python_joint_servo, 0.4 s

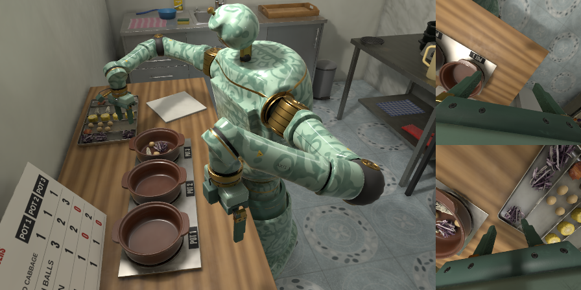R joints 109 68 -101 109 -121 103 -23, 475 -354 106, 0 0 -100, 52 -85 0, 54. L joints 134 82 -99 113 158 -140 88, 400 421 253, 0 0 -100, 0 100 0, 110. Torso joints 247. Base. Camera 613 823 794, -35 -72 -60, -89 45 -1
right.servo_j([1.902, 1.181, -1.756, 1.895, -2.108, 1.799, -0.401])
right.gripper.move(0.054)
left.servo_j([2.347, 1.423, -1.734, 1.973, 2.760, -2.451, 1.532])
left.gripper.move(0.110)
torso.move(0.247)
base.move(0.000, 0.000, 0.000)

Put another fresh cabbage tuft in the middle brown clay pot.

right.servo_j([1.780, 1.190, -1.763, 1.842, -2.128, 1.665, -0.302])
left.servo_j([2.348, 1.423, -1.734, 1.973, 2.760, -2.451, 1.533])
